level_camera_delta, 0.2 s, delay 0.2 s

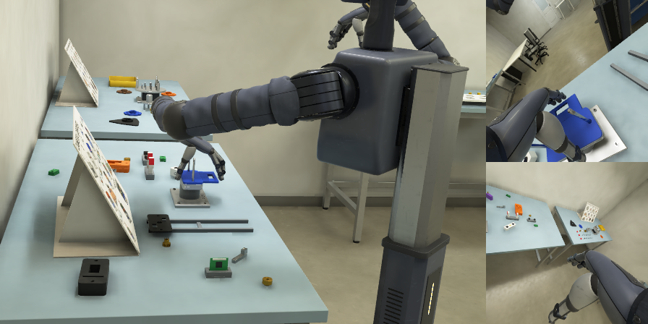R 346 197 2171, 0 100 0, -79 0 61, 96, tips 15 -12 123, 21 106 124, 4 106 125, -13 107 122, -28 104 102. L -81 567 1868, 2 100 1, -98 2 -20, 96, tips 15 16 122, 21 -109 123, 4 -109 124, -12 -110 120, -29 -108 100. Base. Camera 1490, 2 27 96, 100 -8 0

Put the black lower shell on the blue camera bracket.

R500500500 L500438500t501500500i500500500m500500500r500500499l501500500 B500500500
